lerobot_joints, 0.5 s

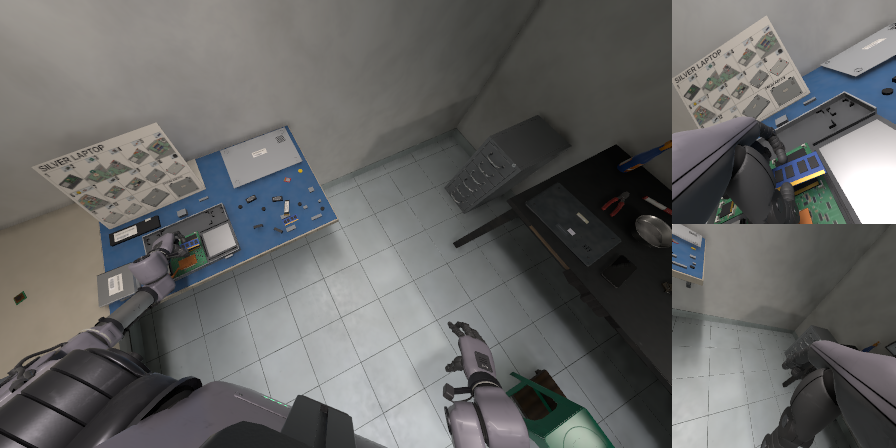R joints -52 28 136 1 -46 27, 230 -330 976, 0 0 -100, 100 0 0, 96, tips 15 -12 123, 26 105 124, 5 106 125, -16 106 122, -40 102 103. L joints -35 46 73 -14 -19 101, 247 656 854, 13 -2 -99, -61 -79 -6, 14, tips 15 -25 109, 22 -64 110, 5 -45 64, -12 -42 57, -28 -39 52. Torso joints 622. Base. Head 19 69. Camera 213 18 1709, 34 12 -93, 32 -95 0
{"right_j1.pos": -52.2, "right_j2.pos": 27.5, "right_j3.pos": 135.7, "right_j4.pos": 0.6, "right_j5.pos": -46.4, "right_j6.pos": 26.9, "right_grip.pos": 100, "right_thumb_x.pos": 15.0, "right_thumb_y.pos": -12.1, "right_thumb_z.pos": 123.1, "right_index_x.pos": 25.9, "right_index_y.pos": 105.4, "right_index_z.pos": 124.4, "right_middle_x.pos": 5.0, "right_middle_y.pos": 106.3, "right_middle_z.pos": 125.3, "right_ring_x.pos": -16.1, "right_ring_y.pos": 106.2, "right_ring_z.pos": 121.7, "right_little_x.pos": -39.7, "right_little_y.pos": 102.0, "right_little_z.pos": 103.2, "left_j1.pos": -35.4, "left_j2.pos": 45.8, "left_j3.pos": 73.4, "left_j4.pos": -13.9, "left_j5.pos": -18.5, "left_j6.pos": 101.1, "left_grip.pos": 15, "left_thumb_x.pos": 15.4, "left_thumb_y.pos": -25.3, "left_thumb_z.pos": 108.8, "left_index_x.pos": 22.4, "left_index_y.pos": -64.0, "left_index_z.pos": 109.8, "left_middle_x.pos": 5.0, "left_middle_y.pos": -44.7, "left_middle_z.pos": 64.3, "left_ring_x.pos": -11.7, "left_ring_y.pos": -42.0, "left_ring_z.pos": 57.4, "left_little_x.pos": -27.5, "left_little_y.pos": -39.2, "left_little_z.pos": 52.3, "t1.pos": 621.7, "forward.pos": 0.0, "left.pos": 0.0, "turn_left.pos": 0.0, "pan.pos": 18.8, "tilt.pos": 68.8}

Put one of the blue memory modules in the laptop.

{"right_j1.pos": -52.2, "right_j2.pos": 27.6, "right_j3.pos": 135.7, "right_j4.pos": 0.6, "right_j5.pos": -46.4, "right_j6.pos": 27.0, "right_grip.pos": 100, "right_thumb_x.pos": 15.0, "right_thumb_y.pos": -12.0, "right_thumb_z.pos": 123.1, "right_index_x.pos": 25.9, "right_index_y.pos": 105.4, "right_index_z.pos": 124.4, "right_middle_x.pos": 5.0, "right_middle_y.pos": 106.3, "right_middle_z.pos": 125.3, "right_ring_x.pos": -16.1, "right_ring_y.pos": 106.2, "right_ring_z.pos": 121.8, "right_little_x.pos": -39.7, "right_little_y.pos": 102.0, "right_little_z.pos": 103.2, "left_j1.pos": -30.5, "left_j2.pos": 42.2, "left_j3.pos": 65.9, "left_j4.pos": -15.5, "left_j5.pos": -16.5, "left_j6.pos": 100.6, "left_grip.pos": 0, "left_thumb_x.pos": 16.4, "left_thumb_y.pos": -29.4, "left_thumb_z.pos": 107.3, "left_index_x.pos": 22.5, "left_index_y.pos": -59.2, "left_index_z.pos": 107.5, "left_middle_x.pos": 5.0, "left_middle_y.pos": -44.8, "left_middle_z.pos": 64.3, "left_ring_x.pos": -11.5, "left_ring_y.pos": -41.6, "left_ring_z.pos": 57.8, "left_little_x.pos": -27.2, "left_little_y.pos": -38.8, "left_little_z.pos": 52.6, "t1.pos": 621.8, "forward.pos": 0.0, "left.pos": 0.0, "turn_left.pos": 0.0, "pan.pos": 18.8, "tilt.pos": 68.8}
